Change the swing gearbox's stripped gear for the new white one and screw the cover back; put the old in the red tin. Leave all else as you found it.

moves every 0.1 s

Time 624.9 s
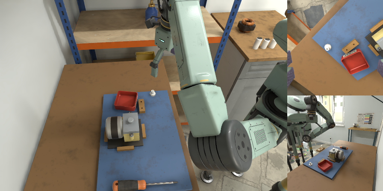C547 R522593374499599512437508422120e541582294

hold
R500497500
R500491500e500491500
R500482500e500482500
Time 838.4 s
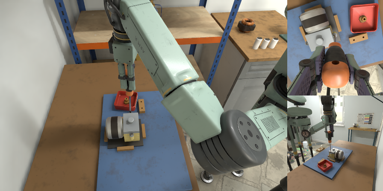C547 R492595357500600500527500596031e539572290

hold
hold
R501502500500502500500
hold
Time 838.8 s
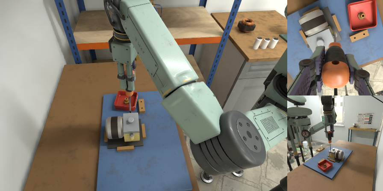C547 R492595357499600500532500595031e539573290

hold
R500497501500496499500
R500493501500487499500
R500493502500470500500
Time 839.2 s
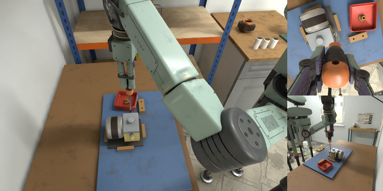C547 R492593357500600500518500598031e540571291

R500497503500455500500e511481502
R499500503500448500500
R498500502500446500500
R498499502500446500500e503493502
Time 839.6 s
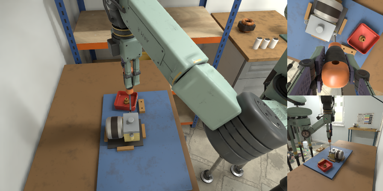C547 R492593358500600500443501582031e544563292

R497499502500445501500e500498502
R497500501500446501500e499500501
R497500500500450500500e506491502
R498503500500468500500
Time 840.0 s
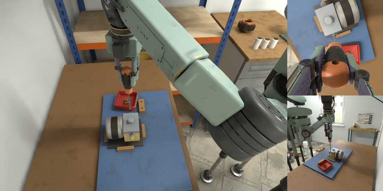C547 R491593359500600500402500522031e545561293

R500506500
R500506500
R500504500501503500500
R501502500500516500500
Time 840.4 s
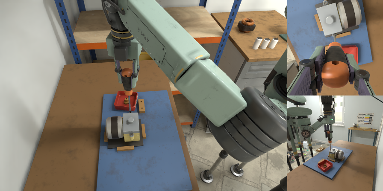C547 R491595359500600500403500522031e546561292

R502502500500531500500
R502502500500539499500
R502502499500542499500
R502502499500542500500e493513497
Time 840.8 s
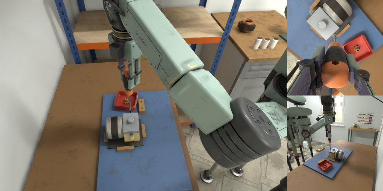C547 R492595358500600500428500570031e542566291

R502502499500540500500
R501502499500527499500
hold
hold
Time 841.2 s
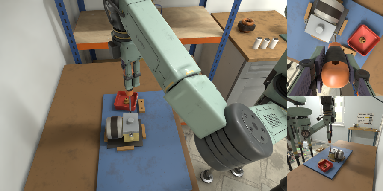C547 R492595358500600500451500587031e541569291

hold
R499497501501497500500
R499493501501488500500
R499488502500474500500
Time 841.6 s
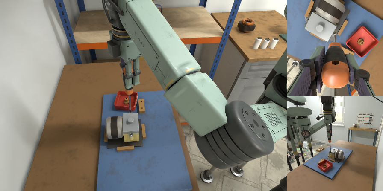C547 R492593358500600500440500580031e541568291

R499487501500461501500
R499489499500451501500
R500491497500447500500e507489502
R502494494501446500500e503499497
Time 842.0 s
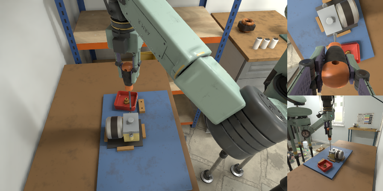C547 R492589358500600500402500519031e545561293

R503499491500445500500e505500493
R505500488500445500500e506502490
R506499487500444500500e508500490
R507500487500445500500e508501490
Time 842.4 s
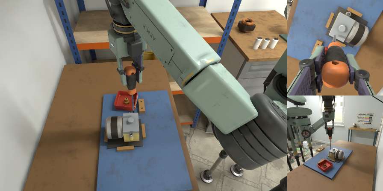C547 R494588353500600500420500440031e547561289

R507500487500445499500e510497490
R507500487500445499500e510498490
R507499486500444500500e510500489
R505500486500444500500e510499490
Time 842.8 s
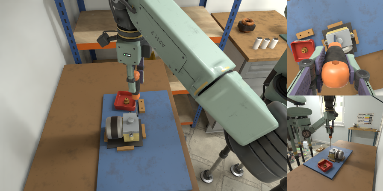C547 R497588347500600500489500401031e552561284

R503500485500444500500e507501491
R500500486500445499500e506500494
R497500485500444499500e505501495
R496499486499445500500e504502496
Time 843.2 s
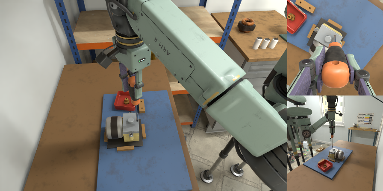C547 R496589340500600500566500425031e555561281

R497500487499445500500e506499496
R498500487500445500500e504501495
R497499488500446500500e507497496
R497500489500447500500e512489499
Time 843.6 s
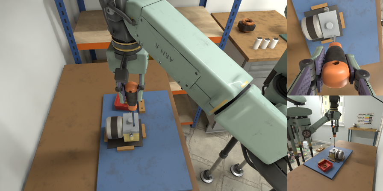C547 R495589335500600500600500496031e557561279

R498500491499450500500e511490500
R498499493499462500500e506495500
R498499495500476500500e503499499
R499500498500488500500
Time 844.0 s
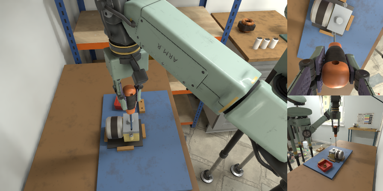C547 R494588332500600500590500544031e560558279

R500500500500495500500
hold
hold
R500507499
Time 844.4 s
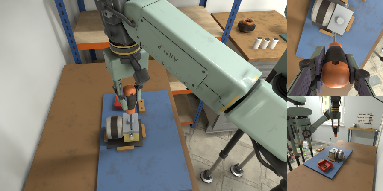C547 R494589332500600500589500546031e560558279

R499513499
R499513499
R500509500
R500507501
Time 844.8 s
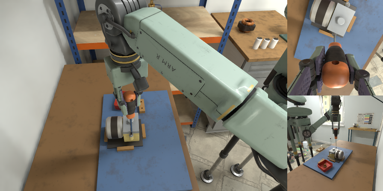C547 R494594332500600500589500546031e560560278

R500506500500502500500
R500504499500514500500
R499503499501527499500
R498503499500532499500
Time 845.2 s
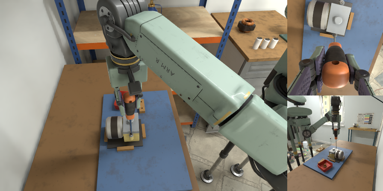C547 R493595332500600500598501521031e559562277

R498503499500535499500e488517497
R498503500500542499500
R497503500500548499500
R497503500500548499500
